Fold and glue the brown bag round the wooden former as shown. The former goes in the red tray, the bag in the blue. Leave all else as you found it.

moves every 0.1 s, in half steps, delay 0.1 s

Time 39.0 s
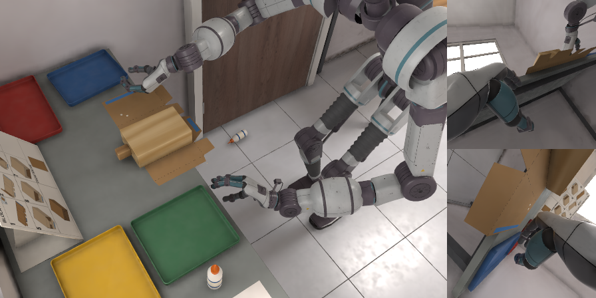C554 R435796555412519543463531412027t522534653i530582655m506582654e557784644 L522841455406534504534594498101t522503653i530382655m506381654e689817452

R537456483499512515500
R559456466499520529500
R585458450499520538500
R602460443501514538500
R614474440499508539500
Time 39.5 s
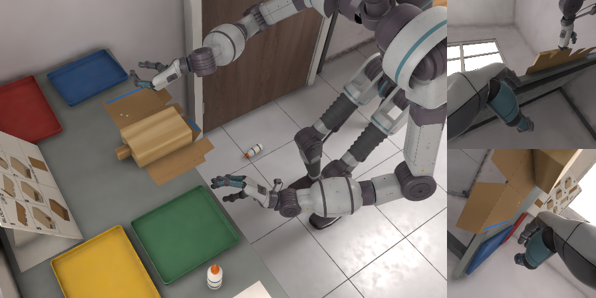C554 R447785550415506552451523416027t522534653i530582655m506582654e564793637 L522841455406534504534594498101t522503653i530382655m506381654e689817452

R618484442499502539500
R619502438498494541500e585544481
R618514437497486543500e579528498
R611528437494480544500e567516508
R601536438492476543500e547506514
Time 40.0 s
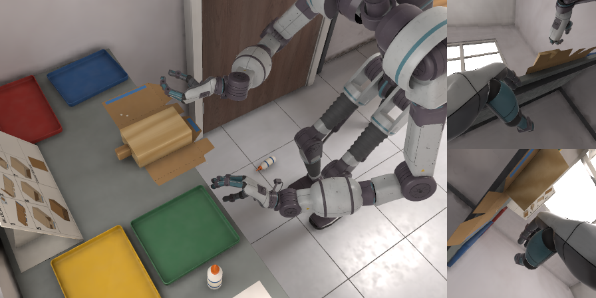C554 R479782533416476550449500414027t522534653i530582655m506582654e587807630 L522841455406534504534594498101t522503653i530382655m506381654e689817452

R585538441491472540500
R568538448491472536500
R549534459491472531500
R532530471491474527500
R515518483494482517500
